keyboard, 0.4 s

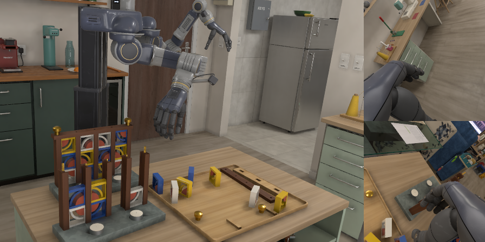R 1 364 1095, 1 100 0, -42 0 -91, 44, tips 15 17 125, 21 76 126, 3 76 126, -13 77 121, -28 79 109. L 200 160 1935, 0 100 0, -100 0 9, 96, tips 15 12 123, 21 -106 124, 4 -106 125, -13 -107 122, -28 -104 102. Base. Camera 604, 2 28 96, 100 -7 0

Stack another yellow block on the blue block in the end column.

R> d61 f48 w50 e15
